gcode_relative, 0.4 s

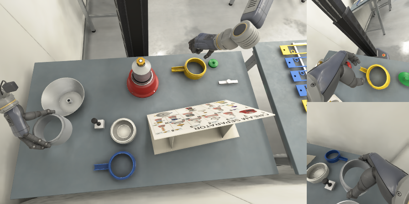R 430 -484 180, 17 50 -85, 95 -32 0, 96, tips 15 -18 120, 22 108 123, 4 107 124, -12 104 122, -27 98 105. L 304 197 173, -1 0 -100, 86 50 -1, 50, tips 15 -15 125, 23 -79 126, 7 -79 125, -10 -40 66, -22 -39 60. Base. Camera 655 -171 791, -30 13 -94, 34 94 2

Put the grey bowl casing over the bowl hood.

T1 G91 G1 X-28.5 Y80.5 Z42.6 A0.1 B0.0 C15.4 S95.4
T2 G91 G1 X0.0 Y0.0 Z0.0 A0.0 B0.0 C0.0 S49.5
